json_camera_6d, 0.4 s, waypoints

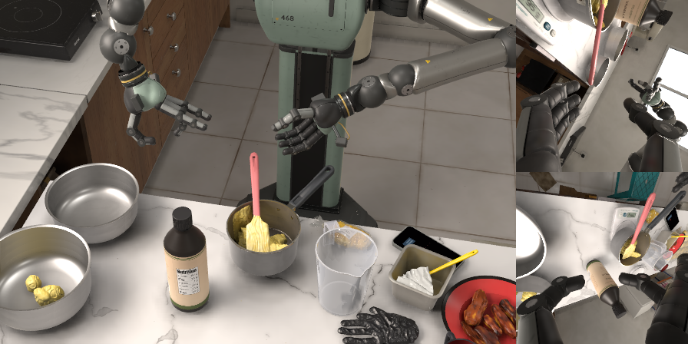R -204 -71 1694, 39 84 39, 91 -29 -28, 45, tips 0 -33 129, 23 102 129, 0 30 131, -23 100 131. L 57 -87 1799, -90 43 1, -21 -42 -88, 65, tips 0 42 145, 23 -41 147, 0 -41 147, -23 -41 146. Camera 1354, 0 -74 -67
{"right": {"position": [-0.204, -0.071, 1.694], "rotation": [0.118, -0.461, 0.880, 0.915, -0.294, -0.277], "gripper": 0.045, "thumb": [0.000, -0.033, 0.129], "index": [0.023, 0.102, 0.129], "middle": [0.000, 0.030, 0.131], "ring": [-0.023, 0.100, 0.131]}, "left": {"position": [0.057, -0.087, 1.799], "rotation": [0.378, 0.797, -0.471, -0.213, -0.420, -0.882], "gripper": 0.065, "thumb": [0.000, 0.042, 0.145], "index": [0.023, -0.041, 0.147], "middle": [0.000, -0.041, 0.147], "ring": [-0.023, -0.041, 0.146]}}

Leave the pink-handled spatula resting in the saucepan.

{"right": {"position": [-0.204, -0.071, 1.694], "rotation": [0.118, -0.461, 0.879, 0.915, -0.294, -0.277], "gripper": 0.045, "thumb": [0.000, -0.033, 0.129], "index": [0.023, 0.102, 0.129], "middle": [0.000, 0.030, 0.131], "ring": [-0.023, 0.102, 0.130]}, "left": {"position": [0.085, -0.157, 1.785], "rotation": [0.373, 0.794, -0.480, -0.219, -0.427, -0.877], "gripper": 0.066, "thumb": [0.000, 0.043, 0.145], "index": [0.023, -0.041, 0.147], "middle": [0.000, -0.041, 0.147], "ring": [-0.023, -0.041, 0.147]}}
